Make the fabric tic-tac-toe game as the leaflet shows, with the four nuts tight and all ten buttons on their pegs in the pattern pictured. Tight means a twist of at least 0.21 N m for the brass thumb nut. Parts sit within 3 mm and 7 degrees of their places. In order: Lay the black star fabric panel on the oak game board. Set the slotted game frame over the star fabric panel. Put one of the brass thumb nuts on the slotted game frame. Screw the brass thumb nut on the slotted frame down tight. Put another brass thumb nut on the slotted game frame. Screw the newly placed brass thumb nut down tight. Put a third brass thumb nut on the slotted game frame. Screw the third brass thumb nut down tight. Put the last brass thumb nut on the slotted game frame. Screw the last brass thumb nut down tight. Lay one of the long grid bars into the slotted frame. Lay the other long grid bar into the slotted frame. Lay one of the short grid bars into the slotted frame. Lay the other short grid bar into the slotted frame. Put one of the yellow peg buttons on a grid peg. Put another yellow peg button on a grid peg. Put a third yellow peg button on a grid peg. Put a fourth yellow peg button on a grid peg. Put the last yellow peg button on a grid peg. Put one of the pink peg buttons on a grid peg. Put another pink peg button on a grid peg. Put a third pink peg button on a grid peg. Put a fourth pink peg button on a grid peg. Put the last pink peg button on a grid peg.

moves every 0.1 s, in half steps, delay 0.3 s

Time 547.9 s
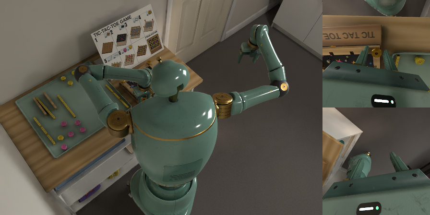C558 R631800517500600500600500506075e657779458 L491836471500600500416500446042e419776466

L500498498500476500500
L500498498
hold
hold
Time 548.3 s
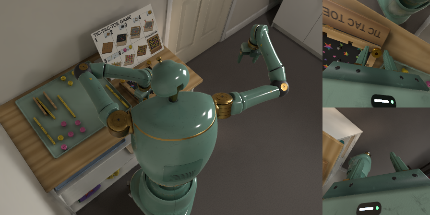C558 R631800517500600500600500506075e657779458 L491836471500600500442500419042e419771466

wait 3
L500500498500500500496
hold
L500498500500500500496
L500498500
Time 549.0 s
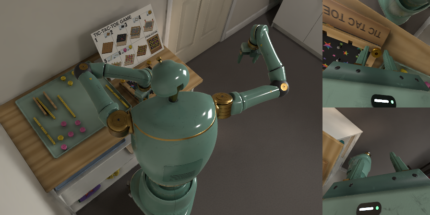C558 R631800517500600500600500506075e657779458 L491836471500600500442500418040e420771466

L500498500500500500496
hold
L500500498500500500496
hold
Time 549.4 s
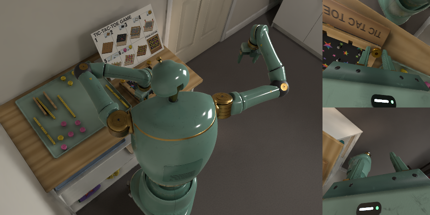C558 R631800517500600500600500506075e657779458 L491836471500600500442500418030e420771466

L500500500500500500496
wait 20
L500498498500518500500
L500500500500550500500
L500498500500572500500
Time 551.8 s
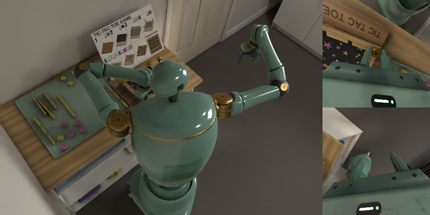C558 R631800517500600500600500506075e657779458 L491836471500600500443500418027e420771466

L500498500502580500500
L500498500502582500500
L500498500500582500500
L500500500500582500500
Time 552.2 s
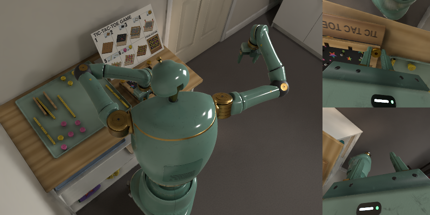C558 R631800517500600500600500506075e657779458 L491836471500600499421500439027e419773466

L500500500500582498500
L500500500500582498500
L500498500500582500500
L500498500502580500500
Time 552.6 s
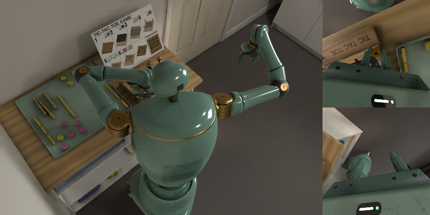C558 R631800517500600500600500506075e657779458 L491836471500600500400500495027e419779466

L500498500502580498500
L500500500500582498500
L500500500500582500500
L500500500500582500500
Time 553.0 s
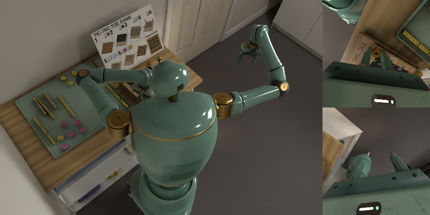C558 R631800517500600500600500506075e657779458 L491836471500600500414500552027e419784466

L500498498500582500500
L500498498500582500500
L500498498500582500500
L500498498500580500500
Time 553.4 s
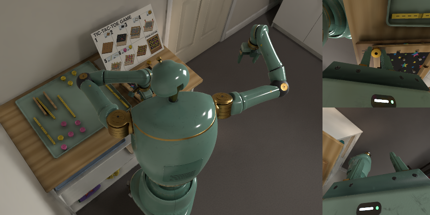C558 R631800517500600500600500506075e657779458 L491836471500600500459500591027e419790466

L500498498500580500500
L500498498500582500500
L500500498500564498500
L500500498500532498500
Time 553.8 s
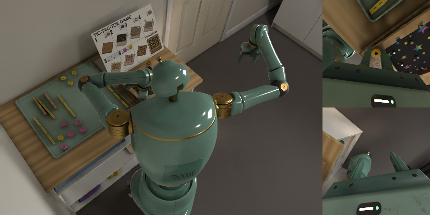C558 R631800517500600500600500506075e657779458 L491836471500600500517500599027e420796466

hold
hold
L500500498500500500515
hold
